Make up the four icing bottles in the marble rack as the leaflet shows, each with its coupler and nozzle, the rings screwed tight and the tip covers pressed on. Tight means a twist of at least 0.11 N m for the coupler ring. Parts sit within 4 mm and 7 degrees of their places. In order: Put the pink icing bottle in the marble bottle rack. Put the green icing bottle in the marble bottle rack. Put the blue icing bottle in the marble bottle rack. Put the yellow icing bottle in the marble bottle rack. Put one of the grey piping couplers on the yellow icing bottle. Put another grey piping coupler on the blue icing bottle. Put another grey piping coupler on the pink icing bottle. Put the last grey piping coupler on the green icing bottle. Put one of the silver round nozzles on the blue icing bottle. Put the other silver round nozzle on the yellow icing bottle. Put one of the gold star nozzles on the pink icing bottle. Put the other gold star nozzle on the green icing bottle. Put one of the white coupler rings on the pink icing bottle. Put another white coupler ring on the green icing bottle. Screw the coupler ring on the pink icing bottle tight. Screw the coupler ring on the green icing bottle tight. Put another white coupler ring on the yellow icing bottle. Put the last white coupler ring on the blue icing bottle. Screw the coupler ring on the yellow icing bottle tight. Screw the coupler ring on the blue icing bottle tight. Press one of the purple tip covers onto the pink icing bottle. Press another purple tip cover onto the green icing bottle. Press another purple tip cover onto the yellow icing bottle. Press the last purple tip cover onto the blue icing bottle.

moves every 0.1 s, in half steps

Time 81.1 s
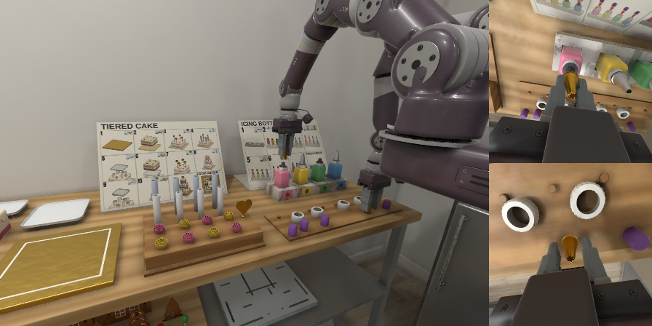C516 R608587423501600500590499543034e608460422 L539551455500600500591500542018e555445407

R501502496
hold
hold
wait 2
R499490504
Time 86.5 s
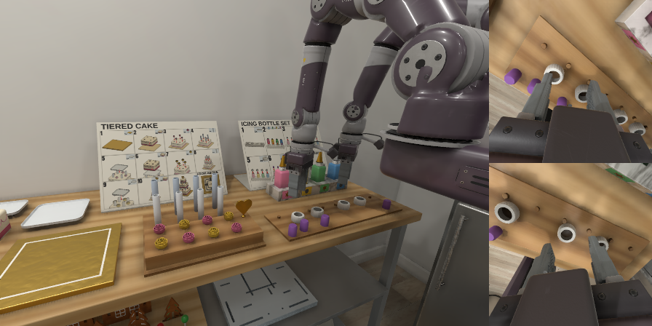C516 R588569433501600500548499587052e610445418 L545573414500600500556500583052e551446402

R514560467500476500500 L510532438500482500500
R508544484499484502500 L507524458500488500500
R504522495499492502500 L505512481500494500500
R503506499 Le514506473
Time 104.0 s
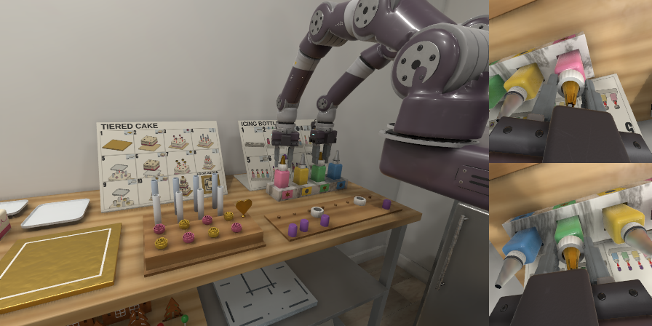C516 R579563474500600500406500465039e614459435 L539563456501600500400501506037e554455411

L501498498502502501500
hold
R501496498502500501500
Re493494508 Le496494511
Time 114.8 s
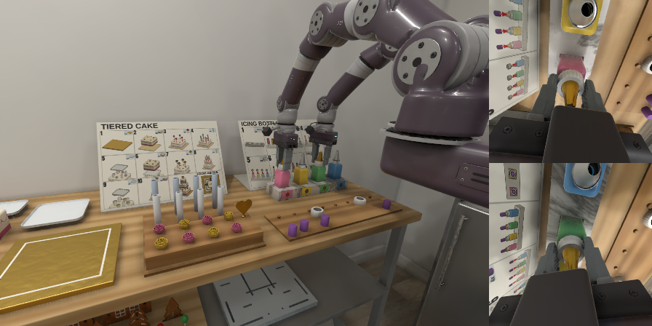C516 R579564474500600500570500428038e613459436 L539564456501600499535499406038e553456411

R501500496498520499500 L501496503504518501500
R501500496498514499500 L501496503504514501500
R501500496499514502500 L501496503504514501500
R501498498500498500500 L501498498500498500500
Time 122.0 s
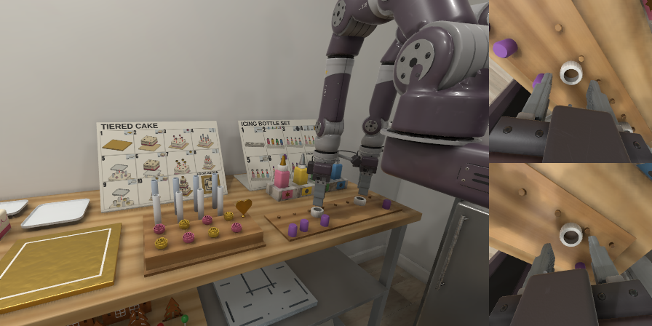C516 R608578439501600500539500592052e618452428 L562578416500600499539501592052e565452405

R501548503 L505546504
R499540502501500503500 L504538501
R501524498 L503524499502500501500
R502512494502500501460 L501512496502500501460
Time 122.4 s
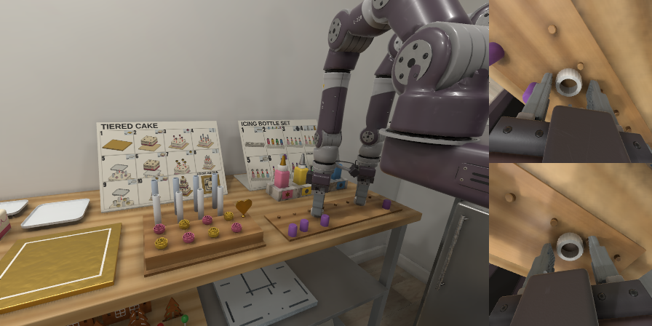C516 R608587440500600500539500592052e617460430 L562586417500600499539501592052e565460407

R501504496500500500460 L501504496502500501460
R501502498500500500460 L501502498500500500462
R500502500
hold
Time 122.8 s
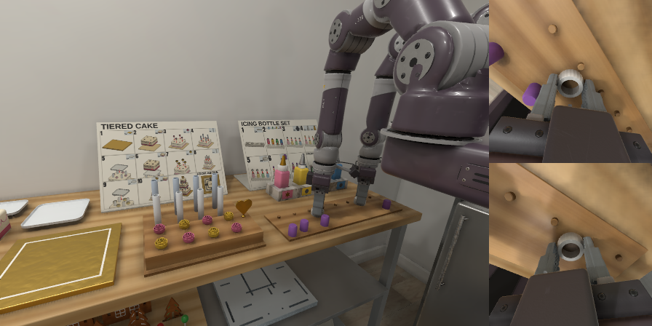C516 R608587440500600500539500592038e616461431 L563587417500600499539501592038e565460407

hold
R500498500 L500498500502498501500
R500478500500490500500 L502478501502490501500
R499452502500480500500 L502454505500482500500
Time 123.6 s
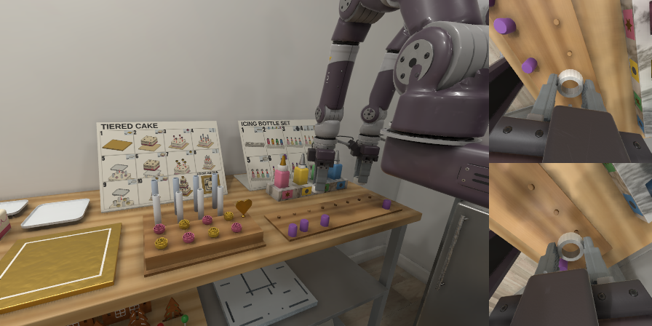C516 R607567445499600500510500599038e622446427 L563567424500600500511500599038e566445401

R488426562499462497500e529464496 L491428569498462499500e506476485
R489434575499460497500e516484502 L487438581500460500500e501482503
R488446583500462500500e516488521 L490450586500462500500e499490508
R489454588500462500500e507496515 L494456590500462500500e501504526
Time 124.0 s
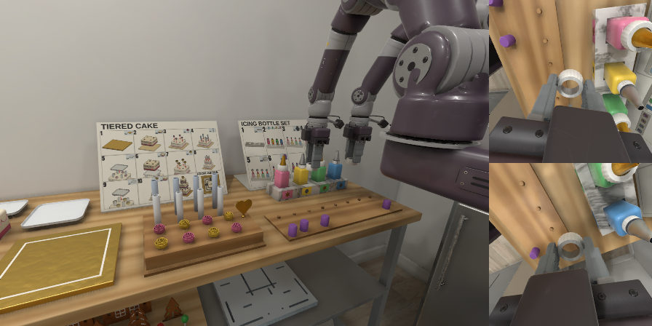C516 R604554461500600499482501598038e627440428 L560555441500600499482501598038e567441400

R490462584500462500500e509508529 L495458588500462500500e500504517
R490462584502462501500e504508518 L493456589502462501500e500514530
R487462576502466501500 L493460583502464501500e499522532
R483464568502468501500 L496470575502468501500
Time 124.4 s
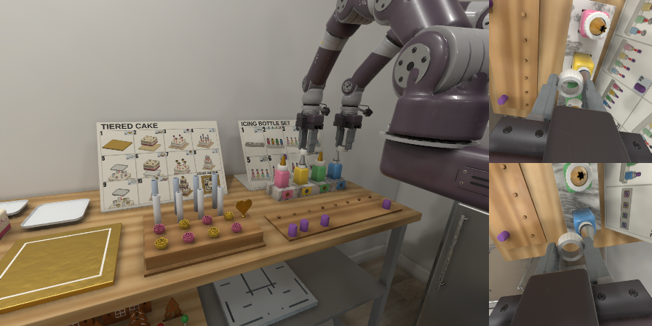C516 R601546479500600499457500590038e629443434 L559546459500600499456501590038e567444406

R486486548502476501500 L498490552502476501500
R493506530502484501500 L500506530502484501500
R498510510502492501500 L500510511502492501500
hold
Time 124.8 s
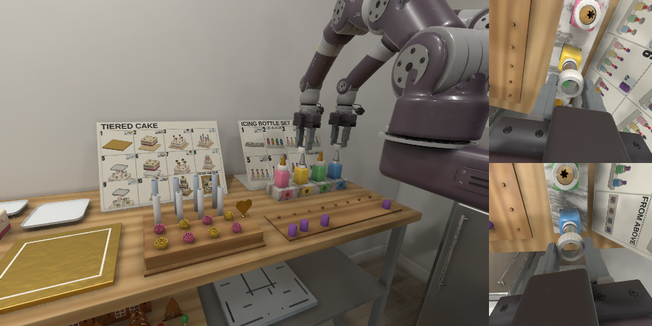C516 R600547485500600500447500585038e628447437 L559547466500600499447500585038e567448410

hold
hold
hold
hold
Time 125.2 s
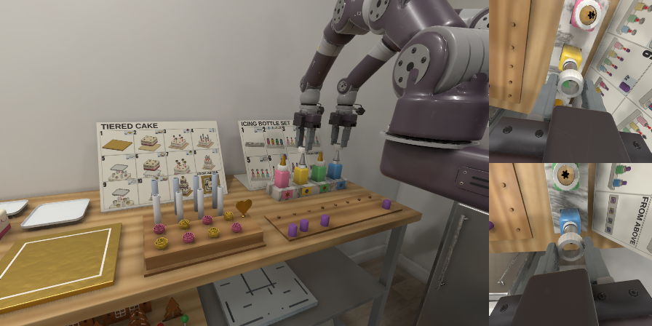C516 R600547484500600500447499585038e628446437 L559547465500600500447500585038e567448410

hold
L499498497
hold
hold
L501498498
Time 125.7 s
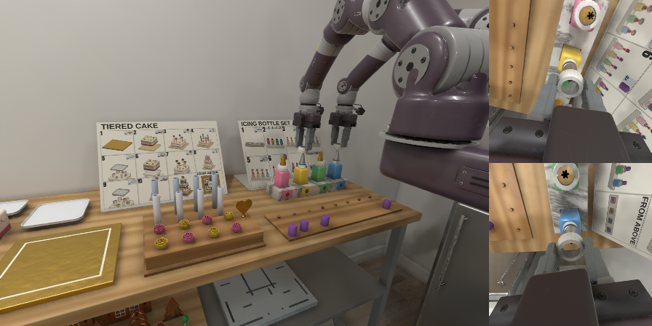C516 R600547484500600500447499585038e628446437 L558547465500600500447500585038e567448410

hold
R501508498 L501506498
R499524497 L499520497
R499538497 L499536497
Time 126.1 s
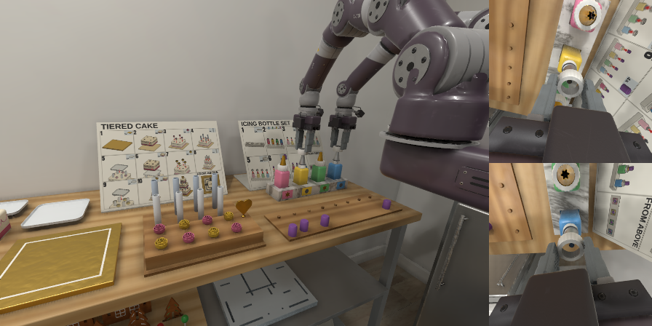C516 R599550484500600500447500585038e628448438 L558550466500600500447500585038e566450410

R500548500 L500546496
R502546501500500500500 L501544498
R503536499 L503538499
R501524498 L503528499
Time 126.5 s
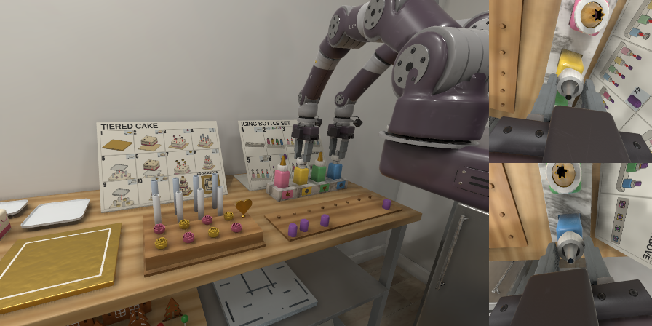C516 R600560485500600500447500585038e626454441 L559559466500600499447500585038e566456413

R501516496 L501518496
R501510496 L501514496
R501508498 L501514496
hold
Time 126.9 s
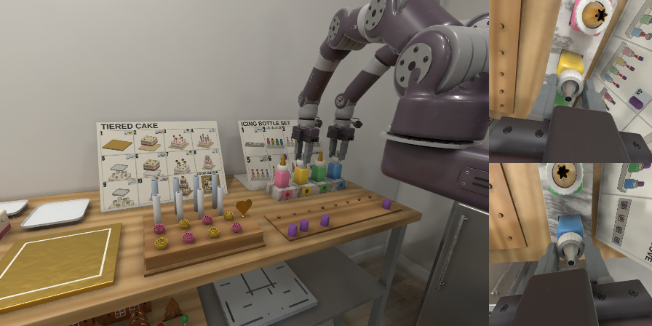C516 R600560484500600500447500585038e626456441 L559560466500600500447500585038e566457414

hold
hold
R501508498500544500500 L501512496500546500500
R503508499500590500500 L501512496500592500500
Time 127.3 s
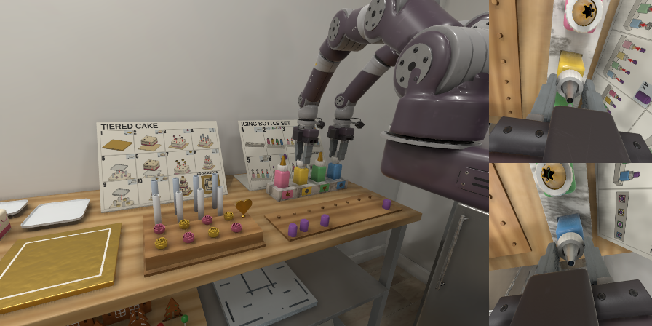C516 R600560485500600500466500594038e626456441 L559560465500600500467500594038e566458414

R501508498500608500500 L501508498500612500500
R501508498500610500500 L498508499498616499500
R501510498500612500500 L498508499498616499500
R501510498500612500500 L499510497499614502500
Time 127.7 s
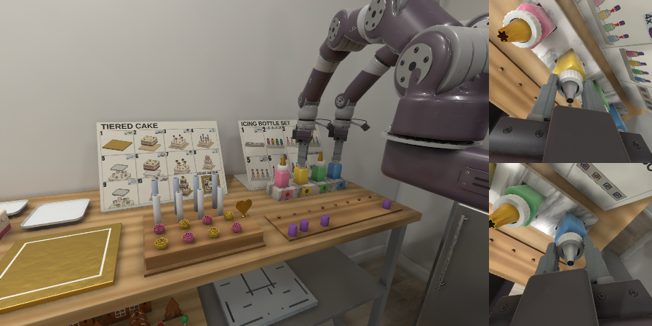C516 R600561485500600500545500590038e626456441 L559560466500600500548500588038e566458414

R501510498500612500500 L501508498499614502500
R503510499500610500500 L501508498499614502500
R503510499498612499500 L499510497497616501500
R503510499498610499500 L499510497497614501500
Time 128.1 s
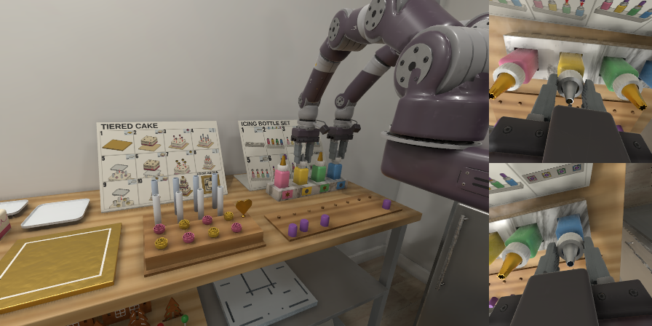C516 R600561485500600500592500539038e626456441 L559561466500600501594500534038e566458414

R503510499500612500500 L499508497499614502500
R501510498500612500500 L498508499499614502500
R501510498500612500500 L498508499499616502500
R503510499500610500500 L498508499499614502500
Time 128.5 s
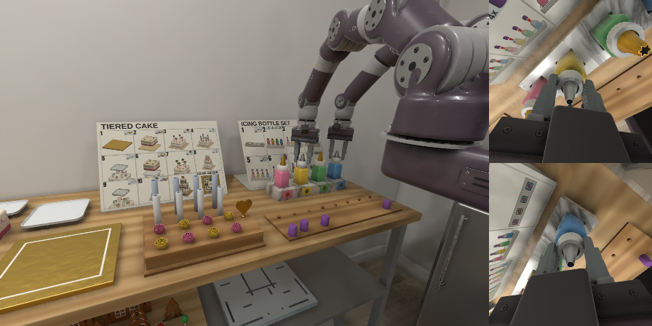C516 R600561485500600500587500452038e626456441 L559561466500600500583500444038e566458414

R503510499500610500500 L498508499499614502500
R503510499500612500500 L498508499500614500500
R503510499500612500500 L499508497502616501500
R503508499500610500500 L499508497502614501500
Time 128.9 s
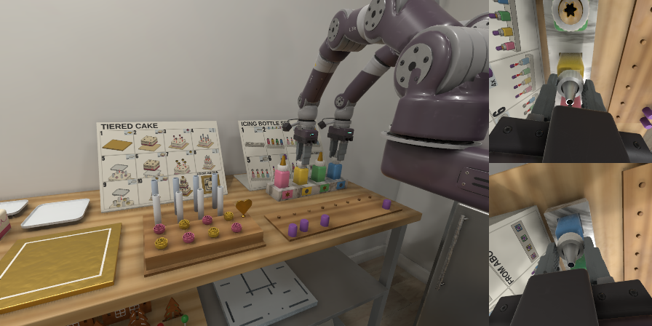C516 R600561484500600500535500406038e626456441 L559561465501600500525500403038e566458414

R503508499500612500500 L500508500501614503500
R503508499500614500500 L500508500499616502500
R503508499500612500500 L500508500500616500500
R503508499500606500514 L500508500500610500514
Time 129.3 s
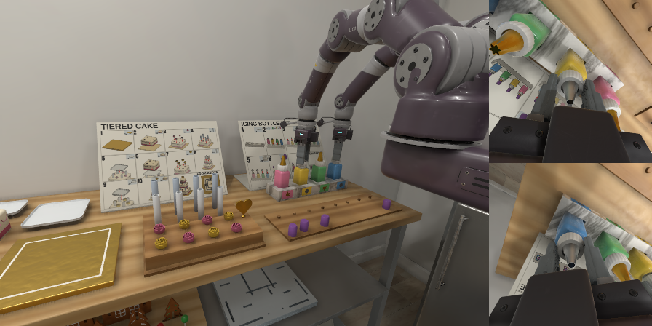C516 R600561484500600500448500415038e626456441 L559561465500600500436500423038e566458414

R503508499500570500509 L500508500502572501509
hold
R501496498502468501500 L500498496500470500500
R500496494502418501500 L501496492500422500500
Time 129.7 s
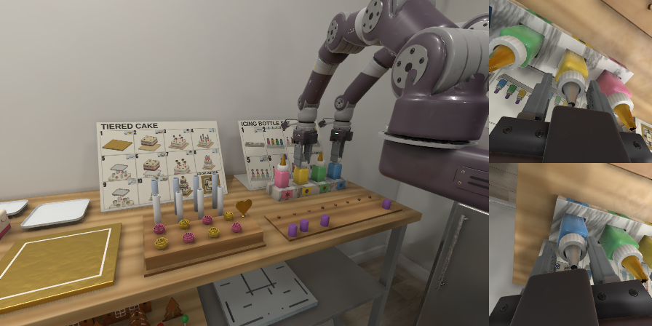C516 R600562485499600500445500417047e626457441 L559562466500600499433500426047e566459414

R500498494500392500500 L500496494502400501500
R501500496500390500500 L501496498502398501500
R501500498500390500500 L500498500500396500500
R500498500500392500500 L499500497500396500500
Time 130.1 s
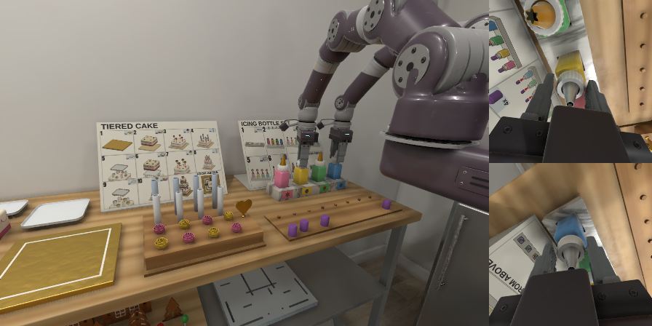C516 R600562485500600500522500403047e626457441 L559562466500600500503500400047e566458414

R501498498500392500500 L499500497500396500500
R501498498500390500500 L501498498500396500500
R501498498500390500500 L501498498500398500500
R501498498500390500500 L501498498500398500500
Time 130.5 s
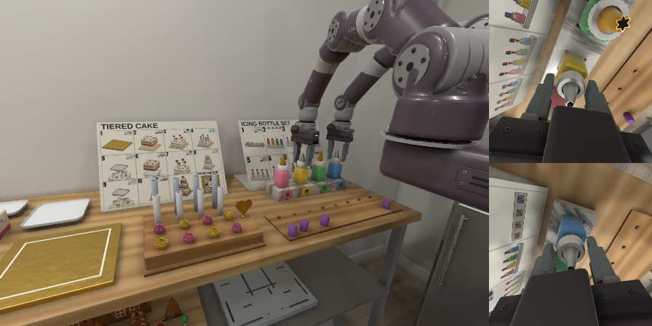C516 R600562485500600500580500440047e626457441 L559562466500600500564500423047e566458414

R501498496500390500500 L501500498500396500500
R501498496500390500500 L501500498500396500500
R501498498500390500500 L501498498500396500500
R501496498500390500500 L501496498500396500500
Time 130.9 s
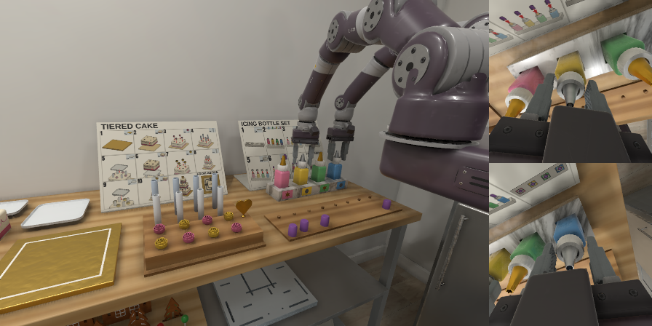C516 R600562485500600500596500527047e626456441 L559562466499600500600501498047e566458414

R501498498500390500500 L501498498500396500500
R501500496500392500500 L499498497502398501500
R499500497500390500500 L499498497502396501500
R499500497500390500500 L501498496501396498500
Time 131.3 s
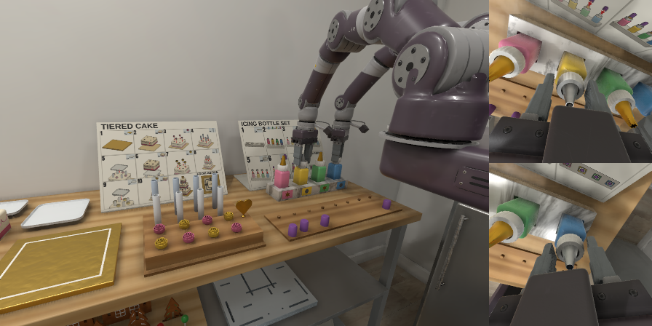C516 R600562485500600500548500588047e626456441 L559562466499600500574501567047e566458414

R501500498500390500500 L501500496501396498500
R501498498500390500500 L501500498500396500500
R501498498500390500500 L500500500500396500500
R501498498502390501500 L503498499500396500500
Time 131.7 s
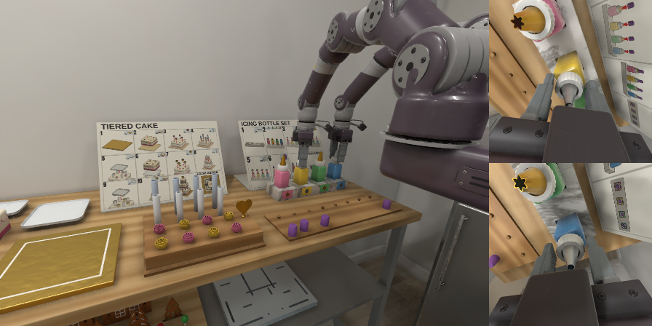C516 R600562485500600500469501595047e626457441 L559562466500600499506501600047e566458414

R501498498502390501500 L501498498500396500500
R501496496500390500500 L501496498500396500500
R501498496500390500500 L501498498502396501500
R501498498500390500500 L501498498502396501500
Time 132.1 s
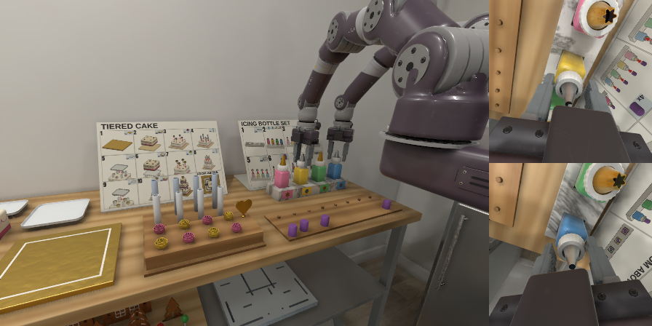C516 R600562484500600500410500544047e626456441 L559562466500600500436500577047e566458414

R501500498500390500500 L501498498500396500500
R501500498500396500460 L499498497500404500460
R501500498502436501460 L500498496500442500460
R501498498502480501462 L501498496500480500461
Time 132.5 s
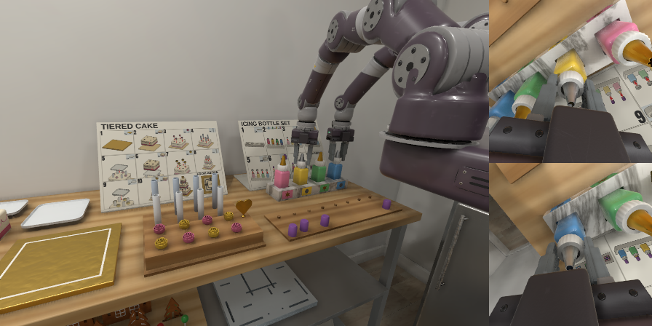C516 R600562484500600500401500486039e626457441 L559562465501600500405500532038e566458414

hold
hold
hold
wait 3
L501498496
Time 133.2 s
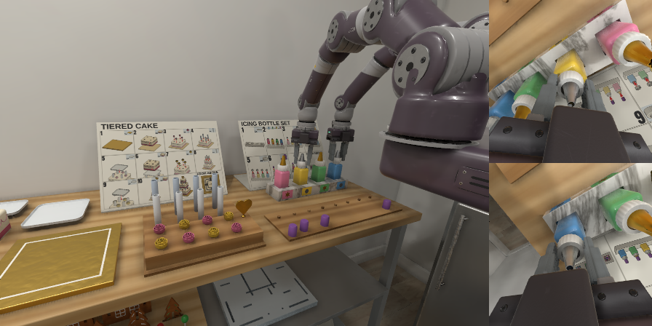C516 R600562484500600500401500487039e626456441 L559562465500600500405500532038e566458414

hold
hold
hold
R499498497500546500500 L501498496500546500500
R499498497500592500500 L501498496500594500500
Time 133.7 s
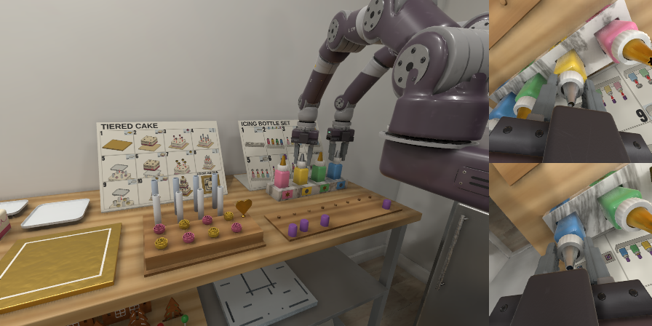C516 R600562484500600500400500500039e626457441 L559562465500600500410500543038e566458414

R501498496500612500500 L501498496500612500500
R503496499502612501500 L499498497498612499500
R503498499502612501500 L499498497498612499500
R501498498500614500500 L500498496500614500500
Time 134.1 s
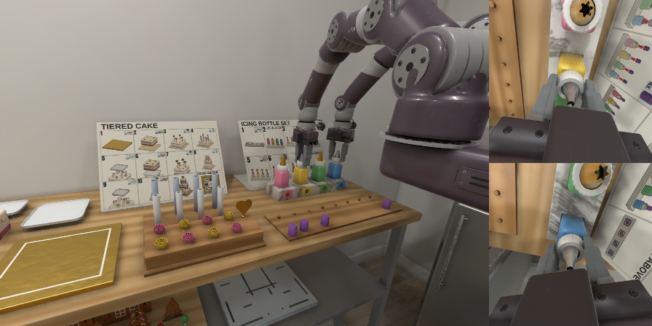C516 R600562484500600500432500573039e626456441 L559562465500600500471500596038e566458414

R501498498500614500500 L500498496500614500500
R501498498500614500500 L499498497499614502500
R501498498500614500500 L499498497499614502500
R500498500503614499500 L501498498499614502500
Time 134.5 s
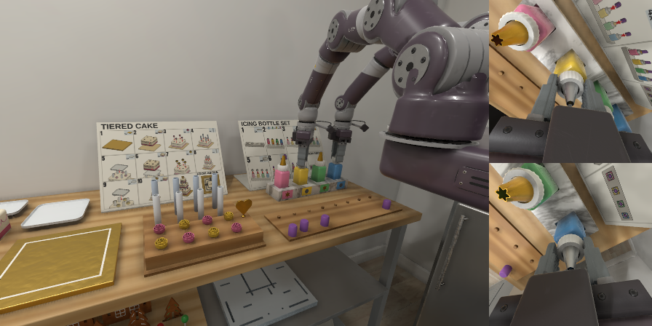C516 R600562484500600499508501600039e626457441 L559562465500600500551500586038e566458414

R500498500503614499500 L501498498499614502500
R500500500503612499500 L499498497499612502500
R500498500502612501500 L499498497500614500500
R501498498502614501500 L499500497499614502500
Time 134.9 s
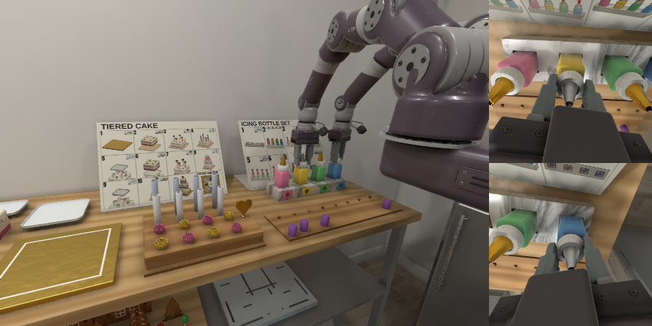C516 R600563484500600499580501561039e626457441 L559562465501600500598499519038e566458414

R501498498501614498500 L501498498499614502500
R501498498501614498500 L501498498501614503500
R500498500500614500500 L501498498502614501500
R500496500502614501500 L501498498500614500500
